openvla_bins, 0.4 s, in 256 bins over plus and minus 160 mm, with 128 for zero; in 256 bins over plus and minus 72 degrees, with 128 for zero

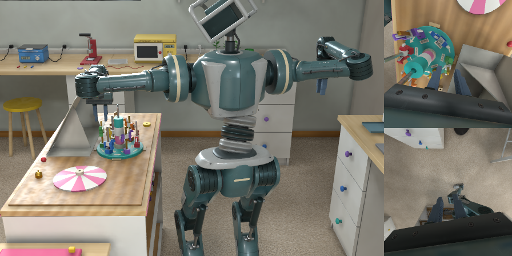R 568 -163 2015, -1 93 38, 25 37 -90, 24. L -400 -43 2013, -1 93 37, -100 0 -3, 30. Base. Camera 887, 0 -93 -38

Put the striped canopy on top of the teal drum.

128 128 128 128 128 128 55 142 156 68 128 125 127 117 128 128 128
